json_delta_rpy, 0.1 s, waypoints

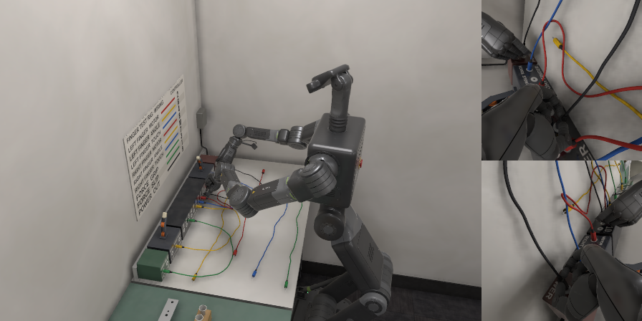R 605 -342 31, 59 -13 -80, -14 96 -26, 3, tips 18 34 106, 18 58 108, 6 45 63, -10 43 55, -22 42 50. L 576 -95 33, 55 30 -77, -19 95 24, 2, tips 18 -34 106, 21 -58 108, 6 -45 62, -10 -44 56, -22 -42 50. Base. Camera -180 1482 1296, 29 -80 -53, -94 -34 -1

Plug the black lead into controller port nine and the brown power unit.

{"right": {"position": {"x": 0.2, "y": -0.3, "z": 0.6}, "rotation": {"roll": -0.1, "pitch": -0.3, "yaw": 0.0}, "grip": 0.01, "thumb": {"thumb_x": 0.9, "thumb_y": 10.1, "thumb_z": -5.2}, "index": {"index_x": 2.0, "index_y": -10.5, "index_z": -6.5}, "middle": {"middle_x": 0.0, "middle_y": 0.0, "middle_z": 0.1}, "ring": {"ring_x": -0.1, "ring_y": 0.1, "ring_z": -0.3}, "little": {"little_x": 0.7, "little_y": -0.7, "little_z": 0.0}}, "left": {"position": {"x": 1.6, "y": 0.3, "z": 0.2}, "rotation": {"roll": 0.4, "pitch": 0.0, "yaw": -0.5}, "grip": 0.00, "thumb": {"thumb_x": 2.5, "thumb_y": -13.9, "thumb_z": -7.0}, "index": {"index_x": 0.6, "index_y": 14.1, "index_z": -9.6}, "middle": {"middle_x": 0.0, "middle_y": -0.4, "middle_z": -0.3}, "ring": {"ring_x": -0.4, "ring_y": 0.2, "ring_z": -0.7}, "little": {"little_x": 0.8, "little_y": 1.1, "little_z": 1.0}}, "base": {"forward": 0.6, "left": 0.1, "turn_left": 0.0}}
